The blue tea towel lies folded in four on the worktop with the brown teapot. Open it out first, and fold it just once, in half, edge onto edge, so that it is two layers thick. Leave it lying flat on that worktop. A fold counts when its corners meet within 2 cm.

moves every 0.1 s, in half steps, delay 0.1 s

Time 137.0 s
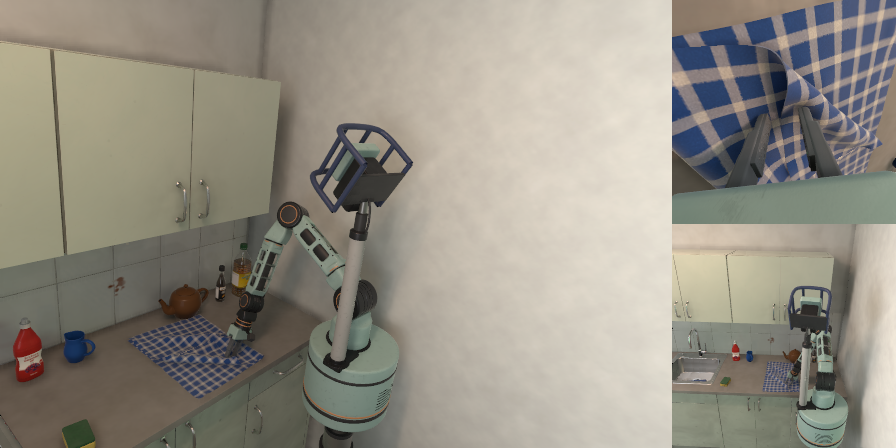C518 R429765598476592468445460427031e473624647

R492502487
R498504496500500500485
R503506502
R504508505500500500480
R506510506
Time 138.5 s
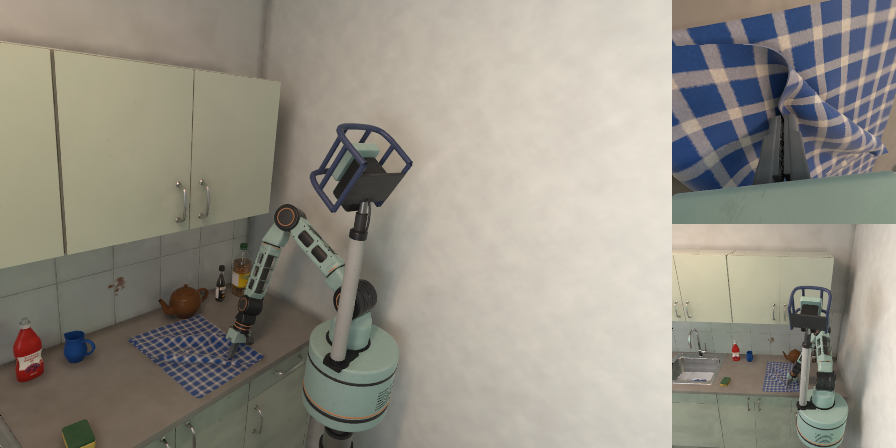C518 R429767597477592468446461425001e471627647

R510430466519472493500
R508448474515478495500
hold
hold
R502498501501498498500
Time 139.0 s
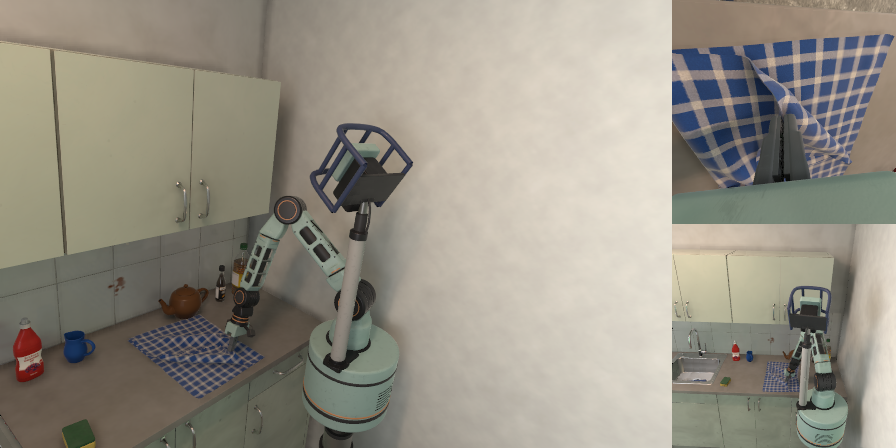C518 R430756593484595474457470415001e471611625

hold
hold
hold
hold
R500500500
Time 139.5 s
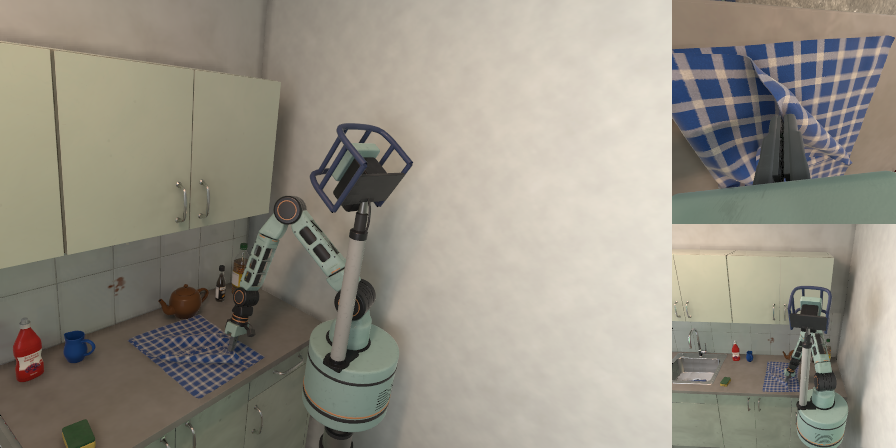C518 R430756593485595475457470415001e471610623

R501498498
R507484483507490497500
R511468462515478495500
R516466439522468493500
R520478427524466492500
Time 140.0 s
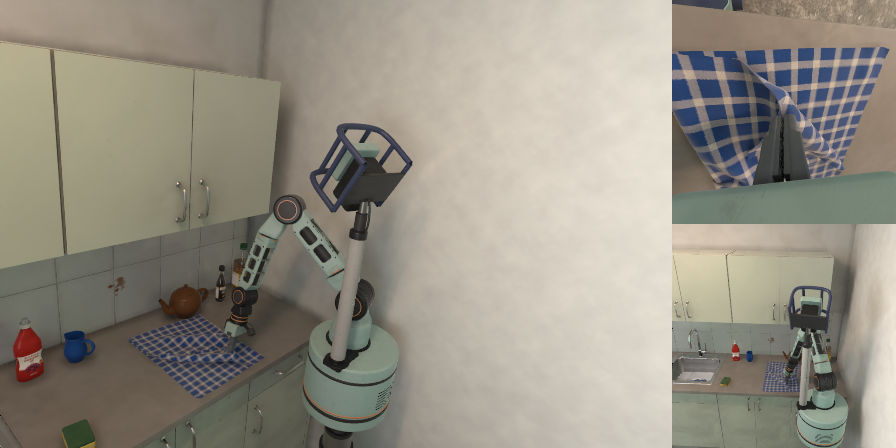C518 R431753589488597478463475410001e471608617

R519504428524464492500e493494337
R518530433524464492500
R514552442524464492500
R514566454524466492500
R510566466519474493500
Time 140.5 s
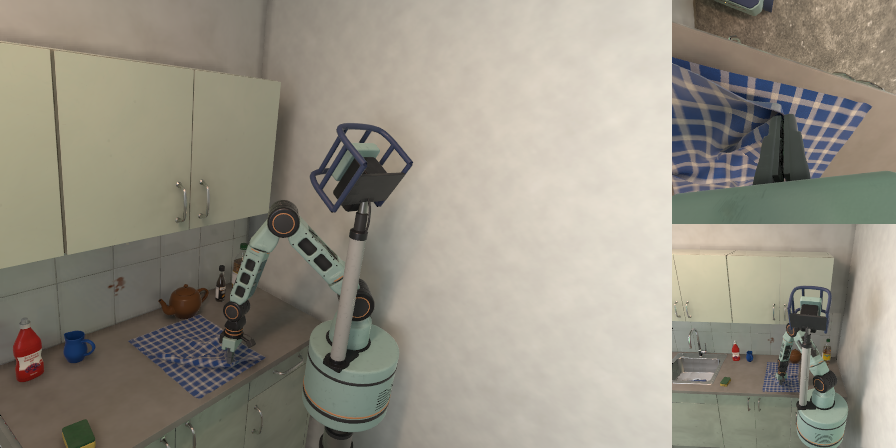C518 R435757575497600493487493401001e469607584

R508562477512482496500
R504542486
R503522495
hold
hold
